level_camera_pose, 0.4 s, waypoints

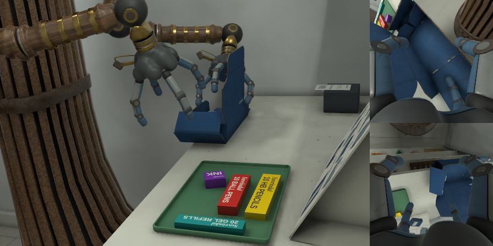R -64 302 1151, 25 92 29, 86 -36 38, 176, tips 0 -98 179, 99 0 180, 0 98 179, -98 0 179. L 93 383 1411, -22 71 -67, -93 6 37, 152, tips 0 86 179, 85 0 179, 0 -85 179, -78 0 177. Base. Camera 1254, -3 30 95, 100 9 0
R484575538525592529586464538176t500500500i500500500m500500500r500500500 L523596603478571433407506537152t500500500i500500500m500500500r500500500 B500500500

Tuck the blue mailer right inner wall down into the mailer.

R487579537526591532585463537149t500511500i483500499m500481500r518500500 L522599603476568430407505536150t500498500m501501500r449503488
